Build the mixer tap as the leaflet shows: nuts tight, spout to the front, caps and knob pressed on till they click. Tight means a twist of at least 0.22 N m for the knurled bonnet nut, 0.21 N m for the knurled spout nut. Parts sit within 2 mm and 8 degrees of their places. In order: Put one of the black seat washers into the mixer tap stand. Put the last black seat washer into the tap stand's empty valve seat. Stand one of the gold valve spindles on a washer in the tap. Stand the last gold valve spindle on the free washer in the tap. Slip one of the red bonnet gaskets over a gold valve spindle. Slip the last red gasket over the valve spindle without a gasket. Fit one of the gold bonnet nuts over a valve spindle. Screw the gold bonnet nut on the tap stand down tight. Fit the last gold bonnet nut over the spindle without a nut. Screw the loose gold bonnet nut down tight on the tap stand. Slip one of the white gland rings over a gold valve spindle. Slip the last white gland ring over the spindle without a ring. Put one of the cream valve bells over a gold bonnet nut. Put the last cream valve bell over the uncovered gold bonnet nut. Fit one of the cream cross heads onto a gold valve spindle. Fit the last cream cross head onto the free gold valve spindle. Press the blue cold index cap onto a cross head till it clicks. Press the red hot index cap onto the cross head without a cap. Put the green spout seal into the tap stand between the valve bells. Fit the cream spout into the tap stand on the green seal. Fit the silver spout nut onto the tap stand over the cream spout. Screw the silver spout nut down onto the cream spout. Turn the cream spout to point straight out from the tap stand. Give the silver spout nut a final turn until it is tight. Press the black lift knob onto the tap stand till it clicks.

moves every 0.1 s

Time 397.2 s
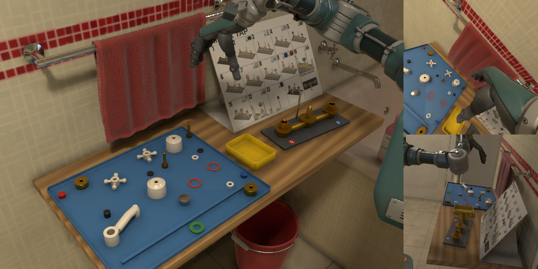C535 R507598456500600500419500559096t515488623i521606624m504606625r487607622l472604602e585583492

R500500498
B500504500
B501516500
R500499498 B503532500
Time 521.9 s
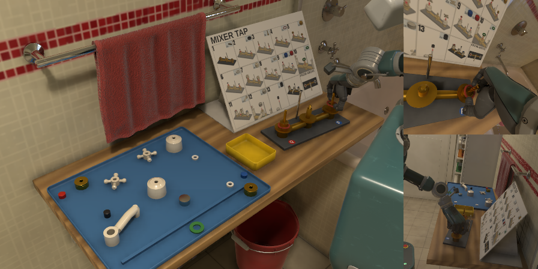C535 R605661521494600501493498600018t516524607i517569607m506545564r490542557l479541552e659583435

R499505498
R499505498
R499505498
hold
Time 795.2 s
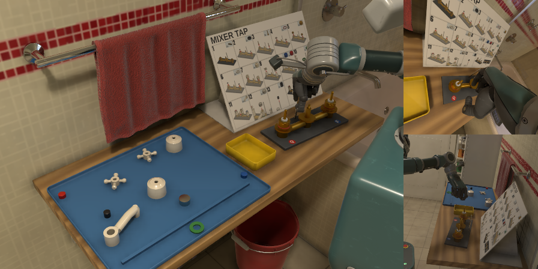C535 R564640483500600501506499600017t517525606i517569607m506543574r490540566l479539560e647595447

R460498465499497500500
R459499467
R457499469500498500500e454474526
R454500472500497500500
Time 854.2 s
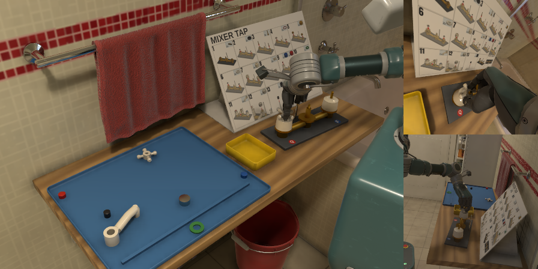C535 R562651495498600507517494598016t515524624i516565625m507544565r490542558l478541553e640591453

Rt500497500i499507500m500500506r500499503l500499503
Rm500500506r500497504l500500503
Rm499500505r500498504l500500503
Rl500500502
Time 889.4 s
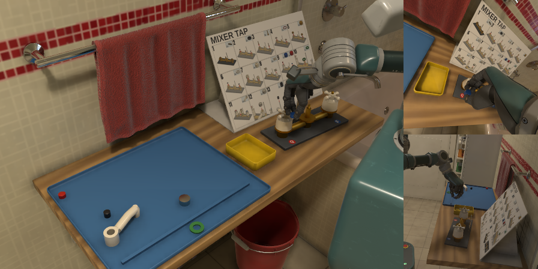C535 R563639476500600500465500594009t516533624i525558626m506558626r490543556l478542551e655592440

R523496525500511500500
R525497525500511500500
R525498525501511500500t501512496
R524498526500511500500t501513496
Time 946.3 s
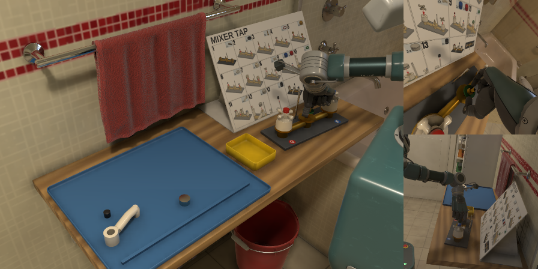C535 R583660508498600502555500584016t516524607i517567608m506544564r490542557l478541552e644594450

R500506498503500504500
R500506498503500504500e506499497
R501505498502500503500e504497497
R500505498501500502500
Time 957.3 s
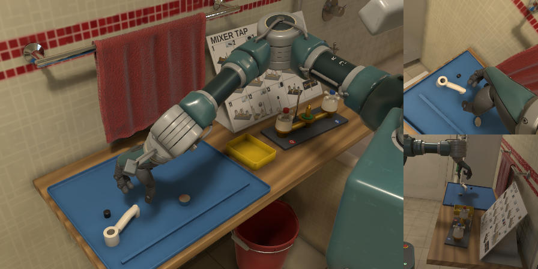C535 R464648405501600500418500558044t515518624i524576625m506577625r490540566l478539559e542580450

R471514476500492501500t500501500i500499500m500499500r499500500l501500500
R472517477500492501500t500504500i500498500m500497500r500500499l501500499
R475518480500493501500t500498500i501500500m500499500r500500501l500500501
R482519484500495500500i501500500
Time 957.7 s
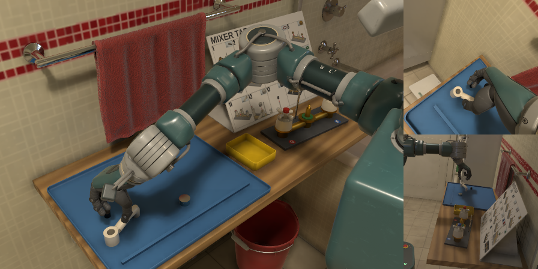C535 R453655397500600500413500549039t515520624i524575625m506575625r490540566l479539559e532584443

R490518490i500501500
R495514494500499501500
R498508497
R500503498
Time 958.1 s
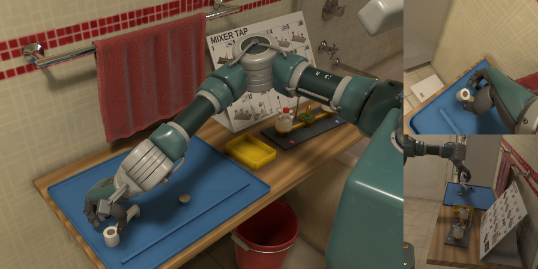C535 R451660395500600500412500548041t515519624i524576625m506575625r490540566l479539560e529588440

hold
hold
R500500499
hold
hold
R500500499
hold
hold
R501500499
hold
hold
R500500499
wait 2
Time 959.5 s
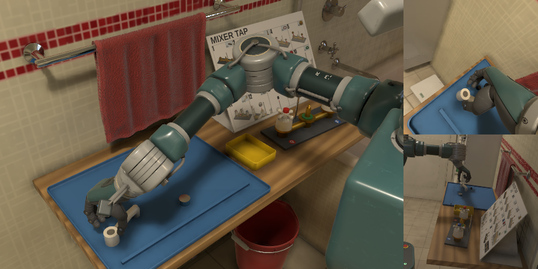C535 R451661395500600500412500548041t515519624i524576625m506575625r490540566l479539560e529588440

R500501499
R500502499
R500504499
R500506498
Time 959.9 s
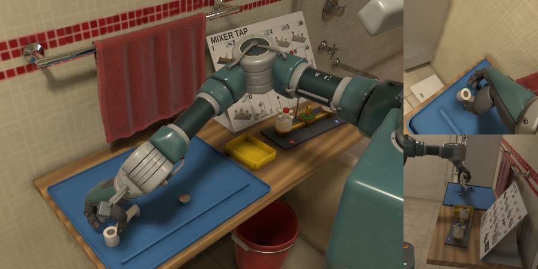C535 R451662395500600500412500548041t515519624i524576625m506575625r490540566l479539560e529588440

R500508498
R501510499
R501510499
R500508499
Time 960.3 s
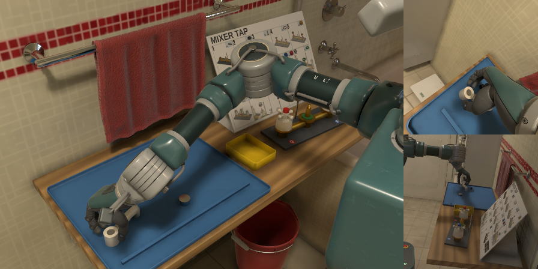C535 R451666395500600500412500548041t515519624i524576625m506575625r490540566l479539560e529591440

R500505499
R500504499
hold
R500501498
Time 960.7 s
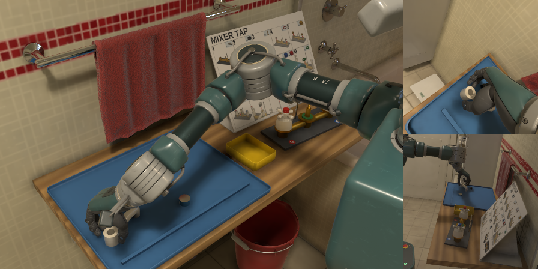C535 R451668395500600500412500548041t515519624i524576625m506575625r490540566l479539560e529592439

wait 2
Rt500501500i500499500m500499500
Rt500504500i500495500m500496500
hold
Rt500504500i500495500m500496500
Rt500503500i500495500m500496500
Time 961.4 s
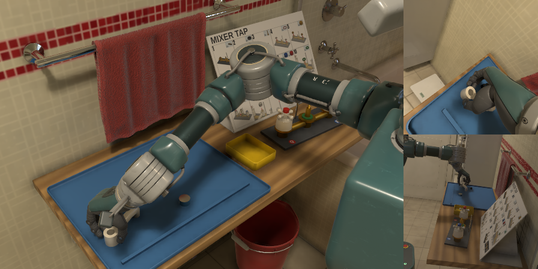C535 R451668395500600500412500548033t515522624i524571625m506571625r490540566l479539560e528592439

Rt500503500i500495500m500496500
Rt500503500i500495500m500496500
Rt500504500i500495500m500496500
Rt500499500i499500500m500496500
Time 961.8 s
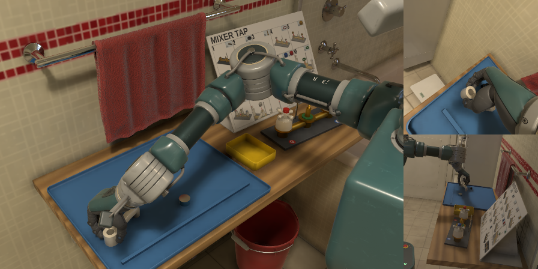C535 R451667395500600500412500548027t515524624i524566626m506566625r490540566l479539560e528592439

Rt500504499i499498499m500499499
Rt501511497i499495498m500497498r500500497l500500498
Rt502518496i499492498m500494498l501500497
Ri499492498m500493498r500500497
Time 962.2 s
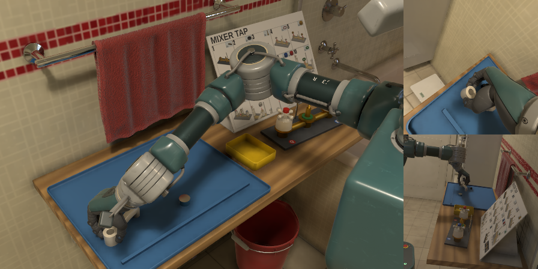C535 R451668395500600500412500548025t515526624i523566625m506566625r490540564l479539558e528592439

Rt501516496i499491498r500500497l501501497
Rr500500497
Rr500500497l500500498
R500498499r500500497l500500498
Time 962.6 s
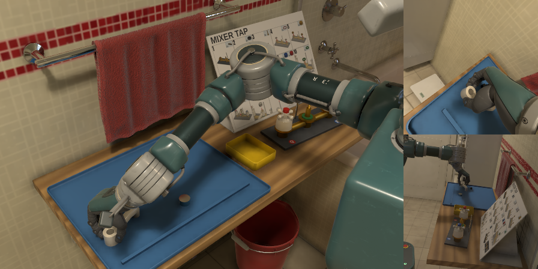C535 R451668395500600500412500548025t515526624i524566625m506566625r490540560l479540555e529592439

R500497499
R501494499r500501497l500501498
R501492499
R501490500
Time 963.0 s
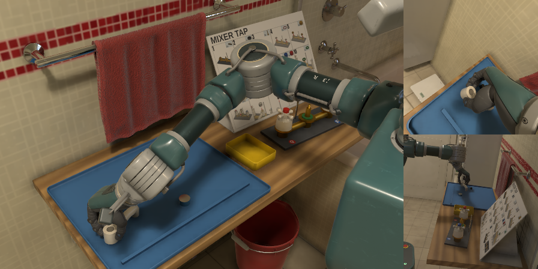C535 R451665395500600500412500548025t515526624i524565625m506566625r490541557l479541552e529591440

R500489500m500492497r500501499l500501498
R501489500
R501491499
Rm499492497r499501499
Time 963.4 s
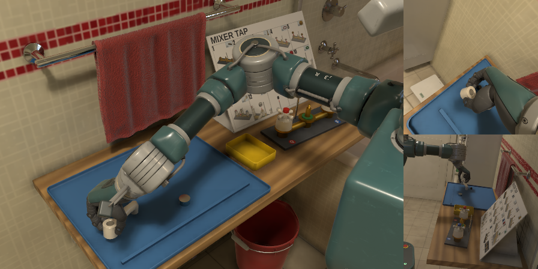C535 R451662395500600500412500548025t515526624i524565625m507566625r490542557l478541551e529588440

hold
hold
hold
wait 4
Rt502519495i499490497m500490496r500501500
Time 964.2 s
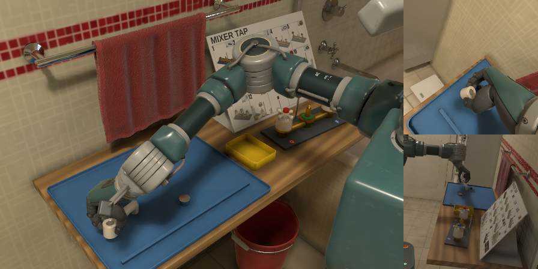C535 R451662395500600500412500548025t515526624i524565625m506566625r490542556l478542551e529588440

Rt503525492i498487496m500487495
Rt503526491i498486495m500487494
Rt503528491i498485496m499486494
hold
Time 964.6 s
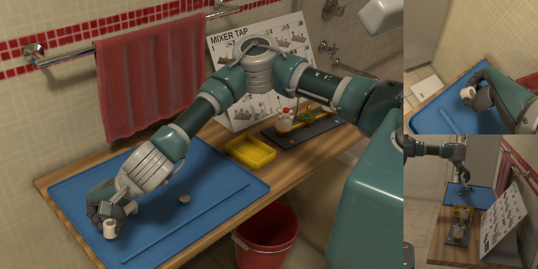C535 R451662395500600500412500548024t515526624i524564625m506565625r490543556l478542551e529588440

Ri498486496
Rt503528490
hold
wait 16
R502497500501501499500
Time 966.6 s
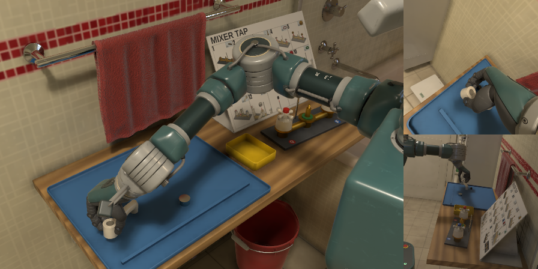C535 R451662395500600500412500548024t515526624i524564626m506566625r490543556l478542551e529588440

R503494501501502499500
R505490502502503499500
R507486505503504499500
R510481507505506498500
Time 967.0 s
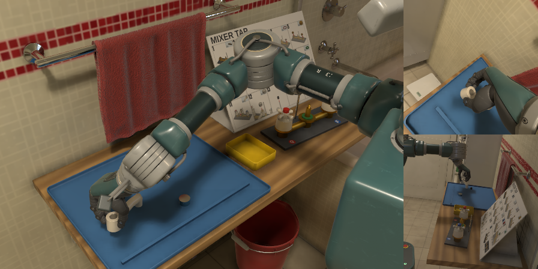C535 R453657397501600503415500552024t515526624i524564626m506566625r490543556l478542551e530586441

R512478508506507497500
R514477509506508497500
R515479510505509497500
R517484513503510498500
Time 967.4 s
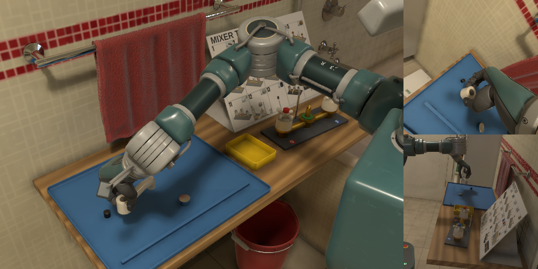C535 R459649402506599510421498562024t515526624i524564626m506566625r490543556l478542551e531579441

R519489514502511498500
R522494515501512499500
R523495515501512499500
R523496516501511500500
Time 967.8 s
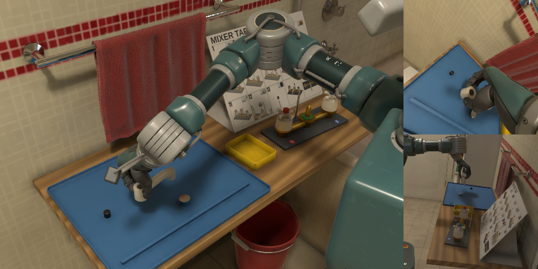C535 R468646409508599509432499574024t515526624i524564626m506566625r490543556l478542551e535577444

R523496516501511500500
R523496515500512499500
R523495515500512499500
R522495515500512499500
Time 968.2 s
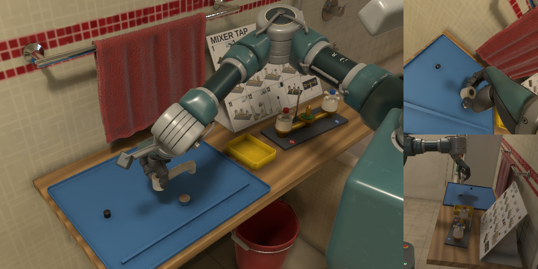C535 R477645415510599508445499584024t515526624i524564626m506566625r490543556l478542551e541575449

R522495515501512500500t504527491i497485495m500486494
R522495514501512500500
R522496515500511500500
R522496516500511499500
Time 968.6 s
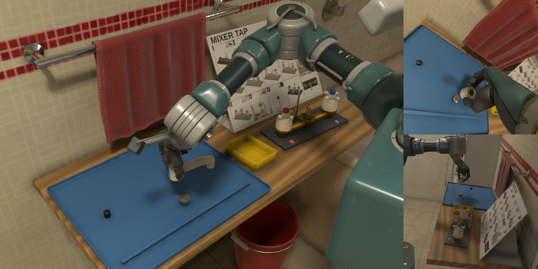C535 R485643421510599507458498591024t515526624i523564626m506565625r490543556l478542551e547575453

R522495517500512499500
R522495516501512499500e516491508
R523495515500512499500e516484505
R523494515500511500500e517479504
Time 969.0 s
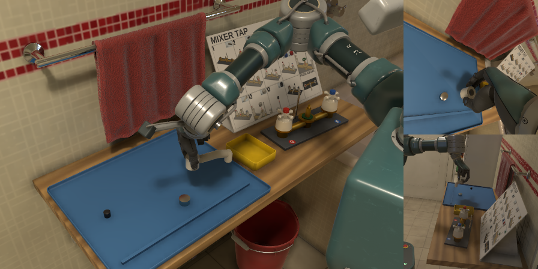C535 R496641429512599504475499597024t516526624i523564626m506565625r490543556l478542551e553571456

R522494515500511500500e518481504
R522495516501512500500e518488505
R522496516500512499500e519496506
R523496516500512499500
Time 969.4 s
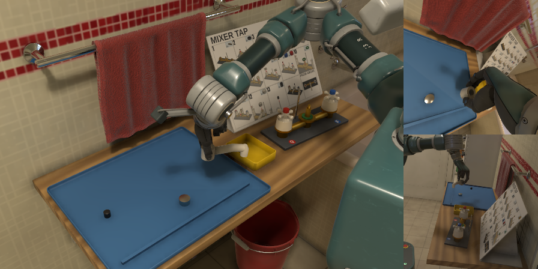C535 R505640436512599502492499600024t516526624i523564626m506565625r490543556l478542551e561566458

R523496516500512499500
R523496515501511499500e520494505
R522495515501511500500e520488502
R522495514500512500500e521490503
